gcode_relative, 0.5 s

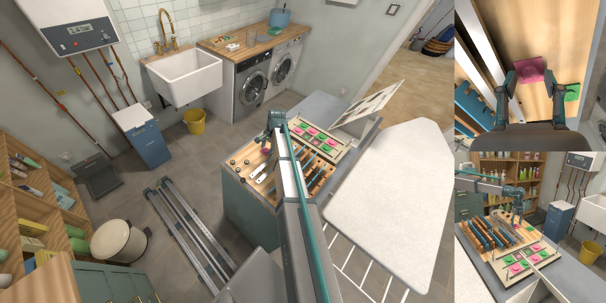R 578 505 879, -1 0 -100, 16 99 0, 50. Base. Camera 6 225 1613, 42 45 -79, 73 -68 0

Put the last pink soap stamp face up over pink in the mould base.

G91 G1 X0.2 Y-0.3 Z-4.0 A0.0 B0.0 C0.0 S10.3
